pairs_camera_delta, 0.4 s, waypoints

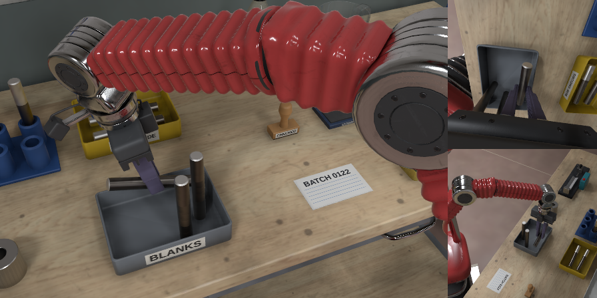R -120 52 811, 18 62 77, -33 -70 64, 21. Camera 672, 0 -72 -69

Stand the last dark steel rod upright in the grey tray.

position x=+4 y=-12 z=-9 rotation rx=-7.4 ry=-11.8 rz=+10.9 grip=-21
